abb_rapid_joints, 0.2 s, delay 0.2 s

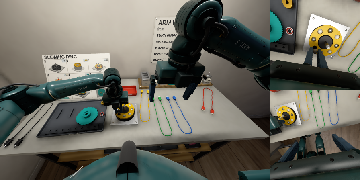R joints 95 39 -66 123 -70 111 -92, 327 -133 255, 0 0 -100, 0 -100 0, 110. L joints 77 27 -82 106 -100 95 -100, 412 66 74, 0 0 -100, 4 -100 0, 15. Torso joints 405. Base. Camera 113 -5 480, 75 -4 -66, -6 -100 0
T_ROB_R: MoveAbsJ [95.3,39.1,-65.5,123.0,-70.4,110.6,-91.5], vmax, fine, tool0;
T_ROB_R: g_MoveTo 110.0;
T_ROB_L: MoveAbsJ [77.4,27.4,-82.2,106.1,-100.2,95.0,-100.4], vmax, fine, tool0;
T_ROB_L: g_MoveTo 14.5;
Set_torso [404.8];
Set_base [0.0,0.0,0.0];

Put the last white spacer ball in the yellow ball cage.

T_ROB_L: MoveAbsJ [76.8,27.4,-82.6,106.0,-100.9,94.3,-100.5], vmax, fine, tool0;
T_ROB_L: g_MoveTo 8.5;
Set_base [-0.1,0.0,0.0];
